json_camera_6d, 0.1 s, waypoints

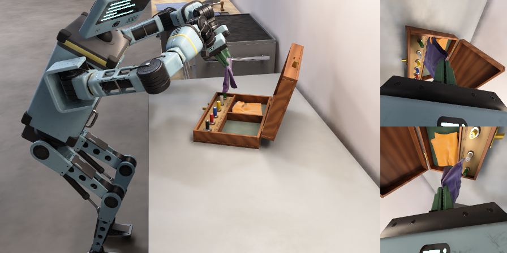R 146 -262 1718, 57 60 56, -82 44 37, 2. L 160 -307 1802, 49 87 4, 82 -44 -37, 2. Base. Camera 794, -4 -88 -47
{"right": {"position": [0.146, -0.262, 1.718], "rotation": [0.026, 0.670, -0.742, -0.819, 0.439, 0.369], "gripper": 0.002}, "left": {"position": [0.160, -0.307, 1.802], "rotation": [0.302, -0.213, 0.929, 0.817, -0.444, -0.367], "gripper": 0.002}, "base": [0.000, 0.000, 0.000]}

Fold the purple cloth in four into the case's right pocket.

{"right": {"position": [0.146, -0.261, 1.716], "rotation": [0.017, 0.675, -0.737, -0.821, 0.430, 0.375], "gripper": 0.000}, "left": {"position": [0.160, -0.307, 1.802], "rotation": [0.307, -0.214, 0.927, 0.818, -0.439, -0.372], "gripper": 0.001}, "base": [0.007, -0.013, -0.010]}
